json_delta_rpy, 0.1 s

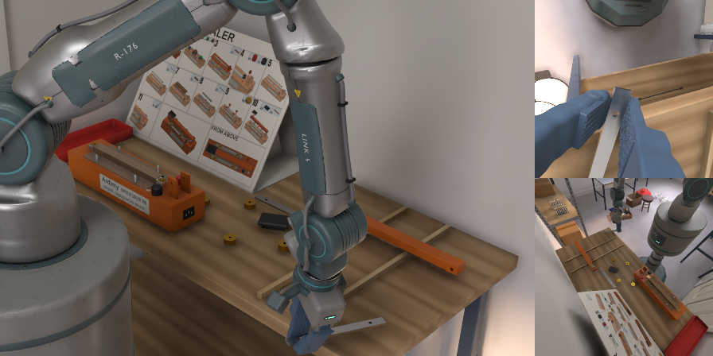R 359 -239 25, 9 29 -95, 30 91 30, 15. Base. Camera -418 -1043 895, 58 67 -47, 77 -64 4

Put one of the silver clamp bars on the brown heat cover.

{"arm": {"position": {"x": 0.2, "y": -0.1, "z": 1.3}, "grip": 0.12}}
